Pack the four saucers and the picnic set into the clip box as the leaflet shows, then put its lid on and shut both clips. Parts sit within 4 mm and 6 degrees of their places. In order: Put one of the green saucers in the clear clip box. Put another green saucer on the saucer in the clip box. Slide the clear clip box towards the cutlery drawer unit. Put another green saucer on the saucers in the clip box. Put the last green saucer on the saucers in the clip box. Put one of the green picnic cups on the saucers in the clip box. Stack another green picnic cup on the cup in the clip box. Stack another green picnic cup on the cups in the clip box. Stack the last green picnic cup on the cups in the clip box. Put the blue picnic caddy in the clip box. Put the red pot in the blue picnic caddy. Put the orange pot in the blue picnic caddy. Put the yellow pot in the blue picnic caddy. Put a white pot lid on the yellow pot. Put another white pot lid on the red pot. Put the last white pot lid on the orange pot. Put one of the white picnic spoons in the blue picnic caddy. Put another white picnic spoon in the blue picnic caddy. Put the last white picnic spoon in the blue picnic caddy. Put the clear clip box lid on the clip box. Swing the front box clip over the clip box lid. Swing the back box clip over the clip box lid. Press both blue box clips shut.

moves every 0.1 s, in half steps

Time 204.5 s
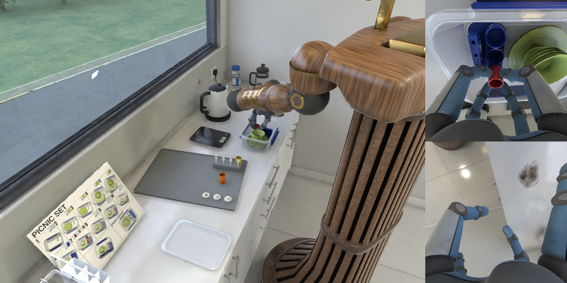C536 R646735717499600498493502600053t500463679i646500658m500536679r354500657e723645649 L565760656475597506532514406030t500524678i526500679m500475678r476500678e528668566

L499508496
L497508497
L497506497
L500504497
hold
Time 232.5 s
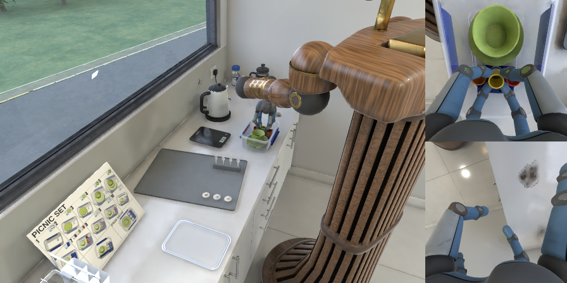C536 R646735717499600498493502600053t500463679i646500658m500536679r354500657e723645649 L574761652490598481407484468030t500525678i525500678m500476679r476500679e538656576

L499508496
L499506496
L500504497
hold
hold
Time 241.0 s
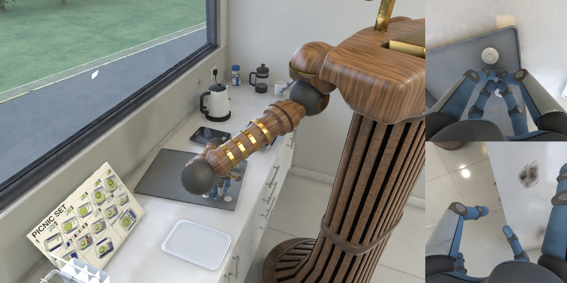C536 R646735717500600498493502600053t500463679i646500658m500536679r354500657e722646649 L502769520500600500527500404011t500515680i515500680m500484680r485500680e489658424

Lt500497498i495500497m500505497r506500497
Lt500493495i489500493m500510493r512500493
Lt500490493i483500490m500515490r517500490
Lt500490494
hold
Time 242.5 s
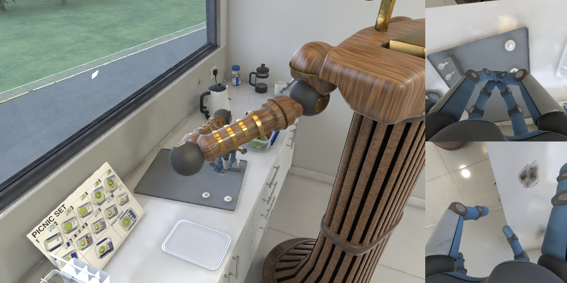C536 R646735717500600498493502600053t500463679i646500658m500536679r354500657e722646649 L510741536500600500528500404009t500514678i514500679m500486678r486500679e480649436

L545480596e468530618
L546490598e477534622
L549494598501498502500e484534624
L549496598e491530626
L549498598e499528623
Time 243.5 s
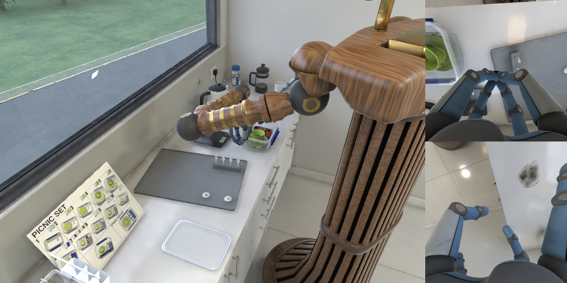C536 R646735717500600498493502600053t500463679i646500658m500536679r354500657e723645649 L535739591500600499531499405009t500514678i514501679m500486678r486500679e478662501

L546500595
L545500596e537502603
L543498598503498500500e542496602
L543496598e546494598
L545500596e552494595
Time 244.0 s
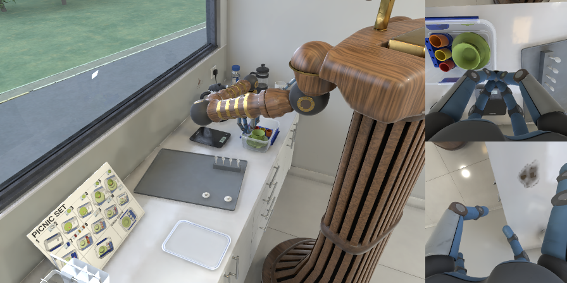C536 R646735717500600498493502600053t500463679i646500658m500536679r354500657e723645649 L548739619500600499532499405009t500514678i514501679m500486678r486500679e489662529

L545500596e557494591
L545500596503498500500e562494589
L543500598e568492587
L542502596e573490583
L538504589504498502500e570486574
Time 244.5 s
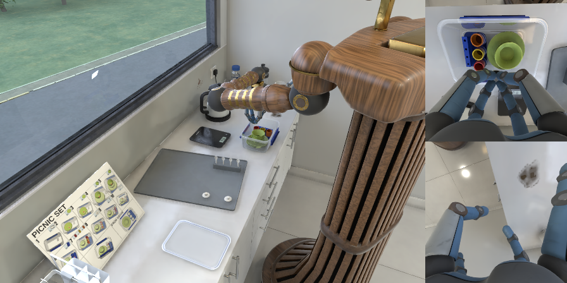C536 R646735717500600498493502600053t500463679i646500658m500536679r354500657e723645649 L560740646500600498533498406009t500514678i514501679m500486678r486500679e506660554

L532506576
L521502551
L511502528
L502500511
hold
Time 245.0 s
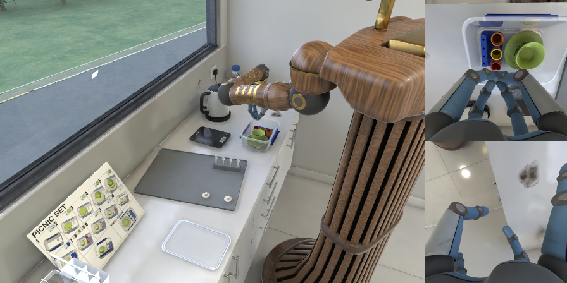C536 R646735717499600498493502600053t500463679i646500658m500536679r354500657e723645649 L565742656500600499534499406009t500514678i514501679m500486678r486500679e517658564

hold
L499498498503500500500
L499498498
Li485499492m499514492r517500490
hold
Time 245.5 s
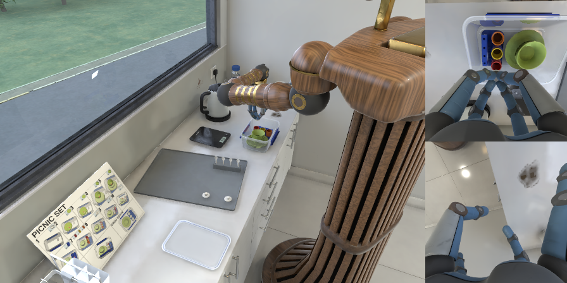C536 R646735717499600498493502600053t500463679i646500658m500536679r354500657e723645649 L565742657500600501534501406009t500514678i514501679m500486678r486500679e517659563

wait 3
L499496496
hold
hold
L499498496
hold
L499502496
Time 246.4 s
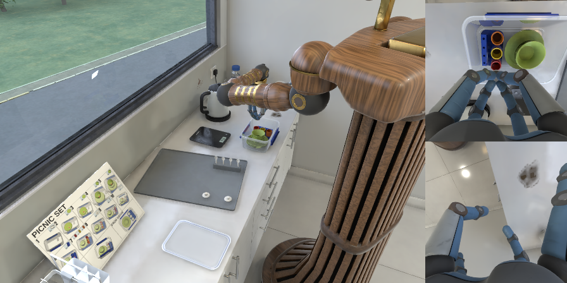C536 R646735717499600498493502600053t500463679i646500658m500536679r354500657e723645649 L565741656500600501534501406009t500514678i514501679m500486678r486500679e517658563

L499514498499500498500
L499530498
L500544497
L500550497e521518506
L499540496
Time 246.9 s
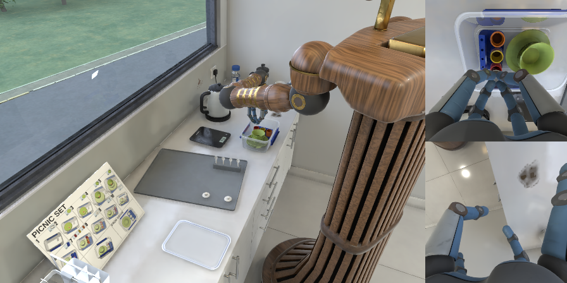C536 R646735717499600498493502600053t500463679i646500658m500536679r354500657e723645649 L565751657500600499534499406009t500514678i514501679m500486678r486500679e520662563

L497522497
L499510496
hold
hold
hold
hold
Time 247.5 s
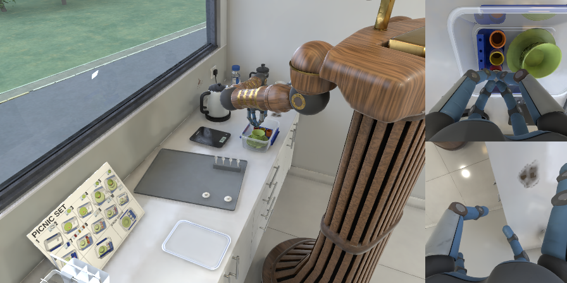C536 R646735717499600498493502600053t500463679i646500658m500536679r354500657e723645649 L564754657500600500534500406009t500514678i514501679m500486678r486500679e520664563

L502502496
L502506496500502500500
L502508496
L500508497
L500508497
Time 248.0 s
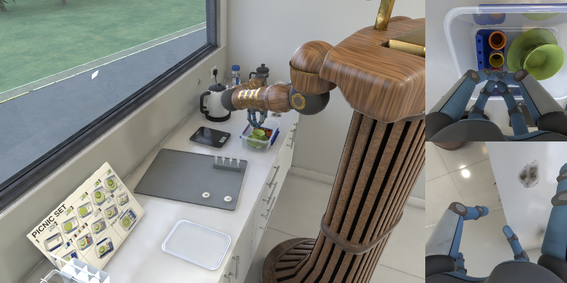C536 R646735717499600498493502600053t500463679i646500658m500536679r354500657e723645649 L565757656500600500533500406009t500514678i514501679m500486678r486500679e521665563

L499506496
L500504494
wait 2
L500498497
hold
Lt501491495m498513493
hold
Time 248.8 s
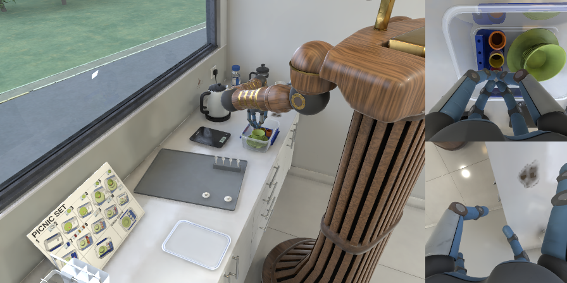C536 R646735717499600498493502600053t500463679i646500658m500536679r354500657e723645649 L565757656500600500533500406009t500514678i514501679m500486679r486500679e521665563

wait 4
Lt501491495i486499492r516500490
Lt500496498i493499497m499506497r508500496
Lt500501500i500500501m500499500r500500501
Li501500500r499500500
Lt500502500i502500500m500499500r499500500
Lt500502500i502500499m500498500r498500499
hold
Lr498500500
Li501500500m500499500r498500500
L499488496m500499500r498500500
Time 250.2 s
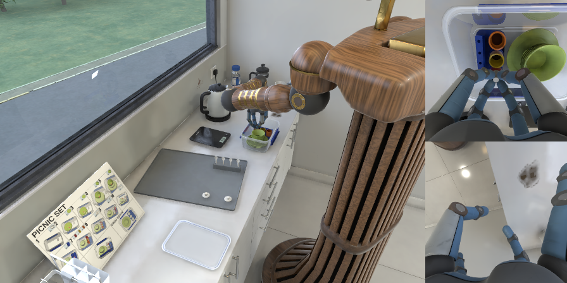C536 R646735717499600498493502600053t500463679i646500658m500536679r354500657e723645649 L565757656500600500533500406015t500517679i517500679m500483679r484500679e521665563

L499472496
L499450498r498500500
L497432497r499500500
L483430483500496500500e473468497
L456438465500490500500t500501500
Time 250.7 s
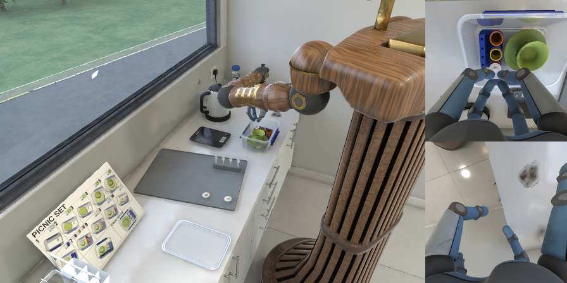C536 R646735717499600498493502600053t500463679i646500658m500536679r354500657e723645649 L563744655500600500534500406016t500517679i518500679m500482679r481500679e516660562

L433456448500486500500
L417476439499484498500
L413490435497482500500e443502441
L413496435497482500500e446500438
L416498438499484498500e450504437
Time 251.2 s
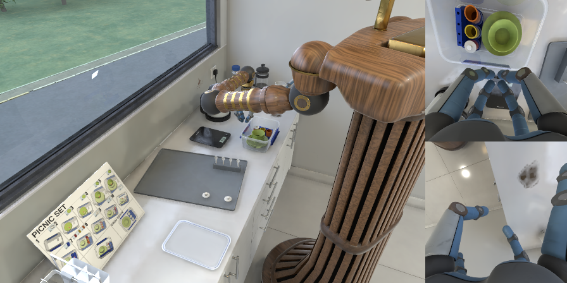C536 R646735717499600498493502600053t500463679i646500658m500536679r354500657e723645649 L542737640500600501548501412017t500518679i518500679m500482679r481500679e498660545

L415500436499484498500e455508433
L415502436498482501500e459510432
L416508435498482501500e465510433
L419520435498484501500e470514433
L419528438498484501500e474514435
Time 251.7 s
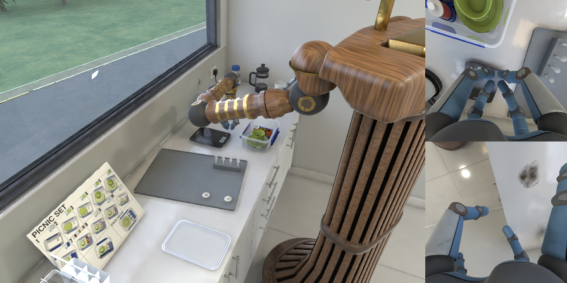C536 R646735717499600498493502600053t500463679i646500658m500536679r354500657e723645649 L519739624500600501561501421017t500518679i518500679m500482679r481500679e486663524

L426534443499484498500e481516442
L434532452499486498500
L451526463498490501500
L469518474498494501500
L484508485
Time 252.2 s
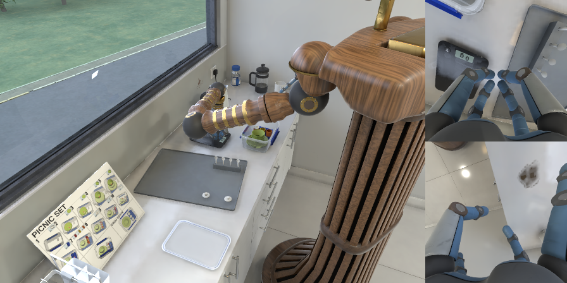C536 R646735717499600498493502600053t500463679i646500658m500536679r354500657e723645649 L504747612500600500569500428017t500518679i518500679m500482679r481500679e482667510

hold
hold
hold
B500498502
B501491508
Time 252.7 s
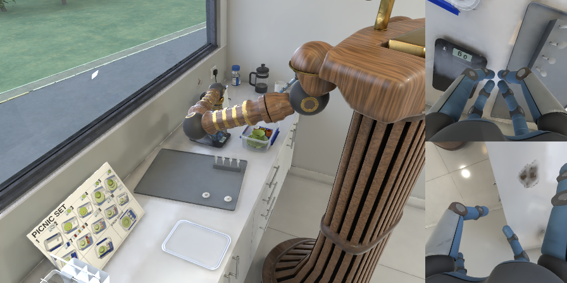C536 R646735717499600498493502600053t500463679i646500658m500536679r354500657e723645649 L503748612500600499570500428017t500518679i518500679m500482679r481500679e483667510

B501482517
B502472525
B503464532
B504457538
B505452544
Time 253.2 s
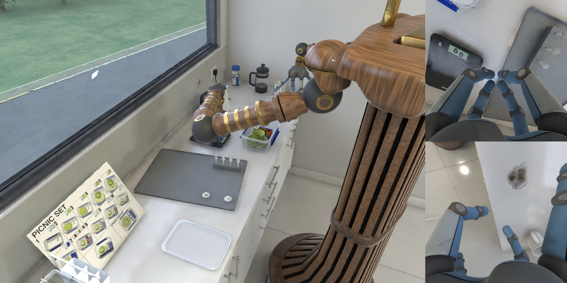C536 R635735727500600498483502598053t500463679i646500658m500536679r354500657e719645667 L504748608500600499577500436017t500518679i518500679m500482679r481500679e494667505

B506448549
B506444552
B506442553
B506442554
B506443553
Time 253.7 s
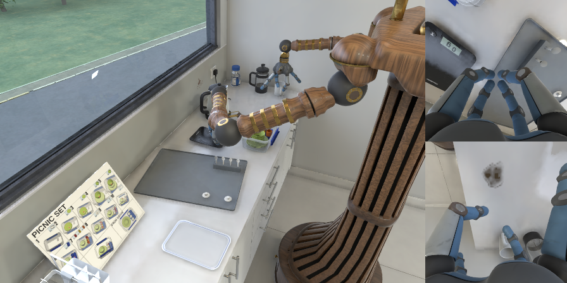C536 R612735744500600498464502593053t500463679i646500658m500536679r354500657e705645701 L507748601500600499588500452017t500518679i518500679m500482679r481500679e517667498

B506445550
B505450546
B504455542
B504461536
B503469529
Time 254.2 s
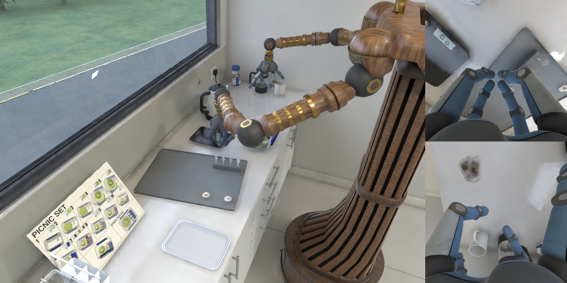C536 R592735754501600498450502586053t500463679i646500658m500536679r354500657e689645728 L510748596500600499594500466017t500518679i518500679m500482679r481500679e538667495

B502478521
B501486513
hold
hold
L502498493i501500500m500499500 B500500500
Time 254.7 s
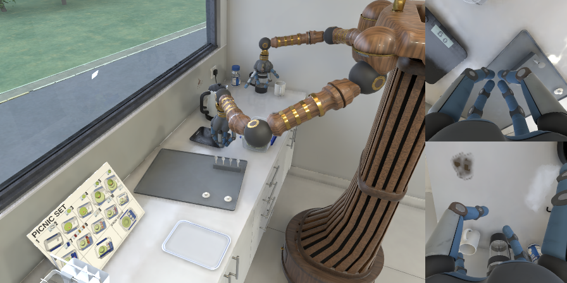C536 R584735756501600498445502584053t500463679i646500658m500536679r354500657e684645734 L511748595500600499596500471017t500518679i518500679m500482679r481500679e543667495

L501494480t500506500i507500500m500493500r494500500
L504490465500502500500
L504488441500504500500t500505500
L504490417500504500500e517494432
L502492402500504500500e522492422
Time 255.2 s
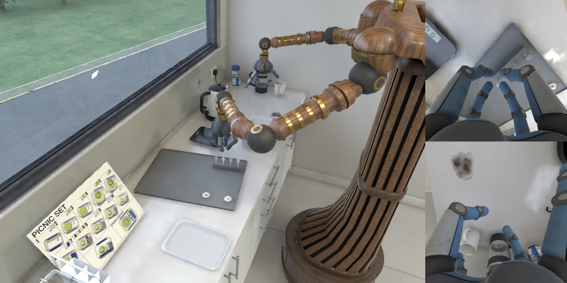C536 R584735757501600498445502584053t500463679i646500658m500536679r354500657e684645734 L512746582500600499595500469029t500524679i524500679m500475679r476500679e546666483

L504494398502504499500e528492420
L504498398502506499500e532494421
L504498398499506498500e535492424
L505500400499504498500e536490429
L502500400499504498500
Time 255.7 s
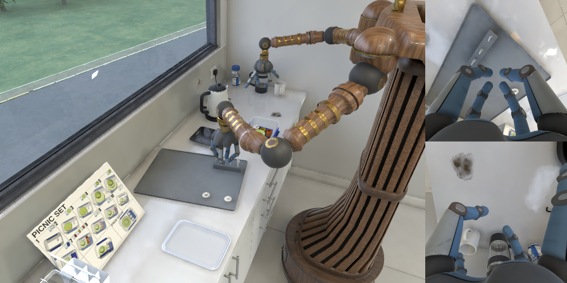C536 R584735756501600498445502584053t500463679i646500658m500536679r354500657e684645734 L513745555500600500594500465030t500525679i525500679m500475679r475500679e556664460

L502502397500506500500
L504504395
L505506397499504498500e545486439
L503510401499506498500e542482445
L503514412e540488454
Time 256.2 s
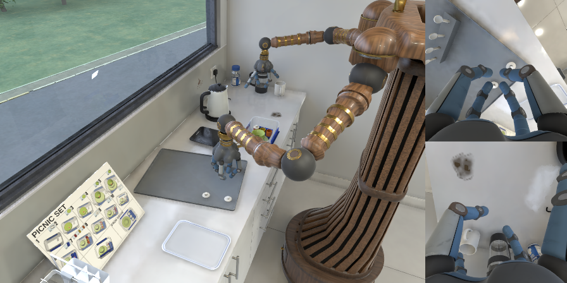C536 R584735756501600498445502584053t500463679i646500658m500536679r354500657e684646734 L513747528500600501592500460030t500525679i525500679m500475679r475500679e570661441

L502516426500502500500
L503516452500502500500
L503514473
L502508490
L502502496
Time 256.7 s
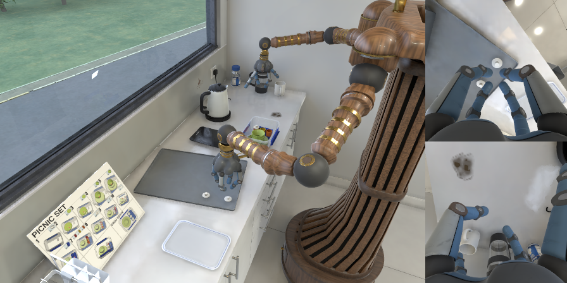C536 R584735756501600498445502584053t500463679i646500658m500536679r354500657e684646734 L513751516500600501591500459030t500525679i525500679m500475679r475500679e577661435

hold
hold
L502498499
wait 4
L503500500
hold
hold
hold
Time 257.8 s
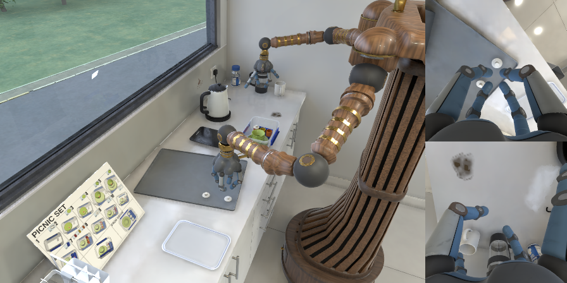C536 R584735756501600498445502584053t500463679i646500658m500536679r354500657e684645734 L513751516500600501591500459030t500525679i525500679m500475679r475500679e577661435

L503512500
L506528500
L508546501
L510556499498502501500
L510558499e499524514
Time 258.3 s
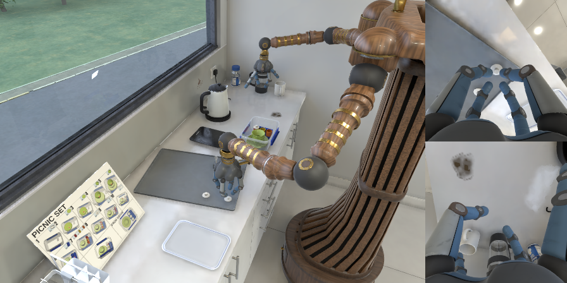C536 R584735756501600498445502584053t500463679i646500658m500536679r354500657e684645734 L515762516500600500591500458030t500525679i525500679m500475679r475500679e578666436

L507550502e498520515
L506536500
L504522499
L502510496
hold
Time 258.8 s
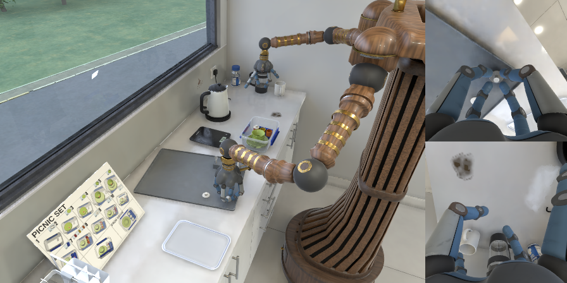C536 R584735756501600498445502584053t500463679i646500658m500536679r354500657e684645734 L515769516500600500591500458030t500525679i525500679m500475679r475500679e579670438

L502498499
hold
Lt500497500i497500500m500503500r503500500
Lt500495500i495500500m500505500r505500500
Lt500495500i494500500m500505500r505500500
Lt500495500i494500500m500506500r505500500
Lt500495500i494500500m500506500r505500500
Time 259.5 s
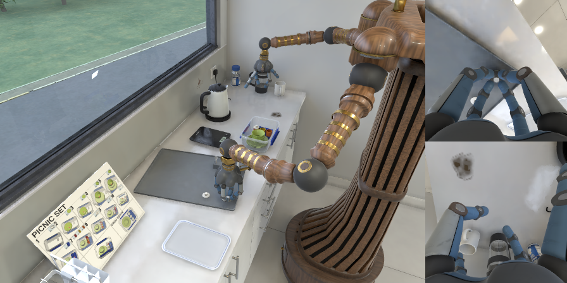C536 R584735756501600498445502584053t500463679i646500658m500536679r354500657e684645734 L516769516500600500591500458019t500519679i519500679m500480679r480500679e579670438

Lt500495500i494500500m500506500r506500500
Lt500495500i494500499m500506499r506500499
Lt500495500i494500499m500506499r506500499
Lt500498499i496500498m500504498r504500498
Lt500495496i490500494m500510494r510500494
